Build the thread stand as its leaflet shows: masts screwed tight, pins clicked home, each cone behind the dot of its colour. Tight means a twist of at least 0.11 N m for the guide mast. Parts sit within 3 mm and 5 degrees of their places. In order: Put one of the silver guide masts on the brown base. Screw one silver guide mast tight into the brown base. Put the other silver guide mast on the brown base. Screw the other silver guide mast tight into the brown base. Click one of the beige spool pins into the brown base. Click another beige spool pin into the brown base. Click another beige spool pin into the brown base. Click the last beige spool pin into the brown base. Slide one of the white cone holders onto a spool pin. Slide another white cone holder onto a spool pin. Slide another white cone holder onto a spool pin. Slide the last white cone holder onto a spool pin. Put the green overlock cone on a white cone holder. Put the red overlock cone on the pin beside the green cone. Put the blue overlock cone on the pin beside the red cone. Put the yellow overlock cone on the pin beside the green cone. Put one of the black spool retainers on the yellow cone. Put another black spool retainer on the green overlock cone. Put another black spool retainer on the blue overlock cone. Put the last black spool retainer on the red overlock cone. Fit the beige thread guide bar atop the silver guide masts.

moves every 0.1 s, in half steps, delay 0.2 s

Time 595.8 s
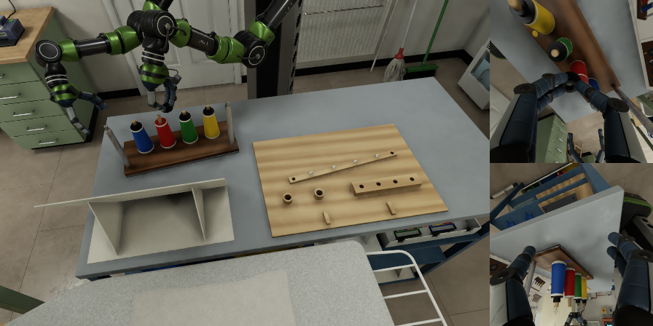C553 R358681442542591494513501599110t500435646i512562647m488563647e401641520 L429656426502600500454501411013t500515645i512486646m488483646e498644485

L473506493t500497499i500502499m500504499
L485506496
L495506498
Li500502500
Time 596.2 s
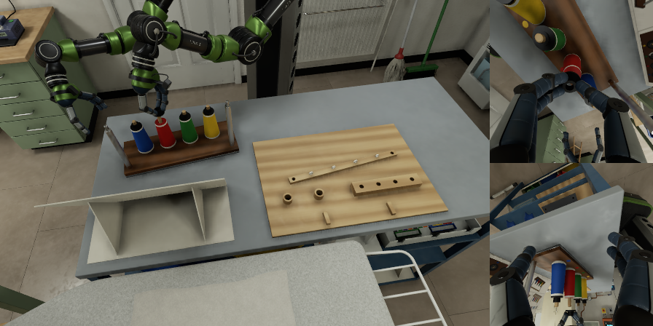C553 R358681442542591494513501599110t500435646i512562647m488563647e401641520 L424658425502600500454501411013t500515645i512486646m488483646e496640484

L504504500
hold
hold
hold
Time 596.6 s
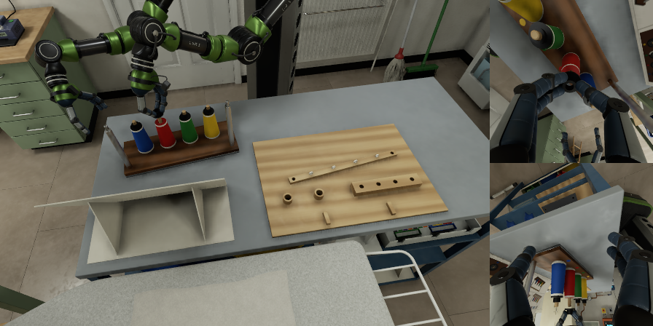C553 R358681442542591494513501599110t500435646i512562647m488563647e401641520 L424659424502600500454501411013t500515645i512486647m488483646e496641484

L504500498
hold
L504502498
L504504498
L503506501
